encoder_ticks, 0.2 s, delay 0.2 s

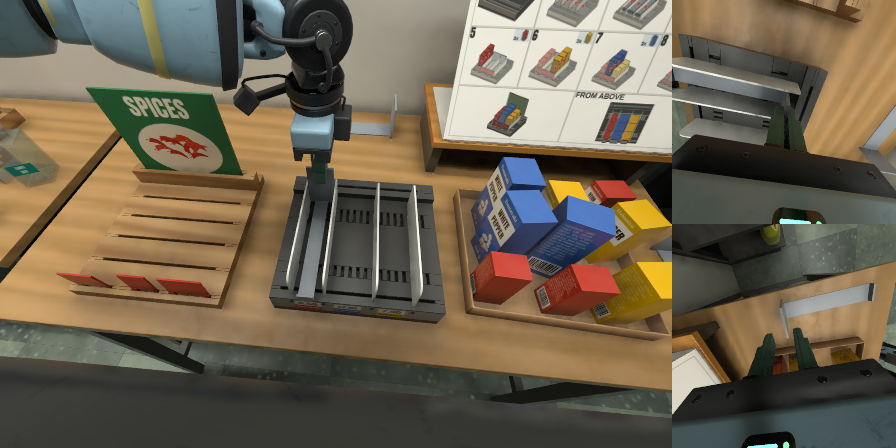R joints 130 71 -99 73 93 -94 93, 511 -577 952, 0 0 -100, -100 2 0, 26. L joints 139 17 -110 90 -70 77 -24, 521 57 955, 0 -1 -100, 100 -2 0, 3. Torso joints 387. Base. Camera 194 6 1279, 58 5 -81, 8 -100 0
3526,2852,927,2874,3104,984,3103,26,3628,2246,794,3071,1255,2921,1771,3,387,0,0,2048

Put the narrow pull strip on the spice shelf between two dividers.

3526,2852,927,2874,3104,984,3103,26,3618,2245,789,3073,1245,2910,1774,0,387,0,0,2048
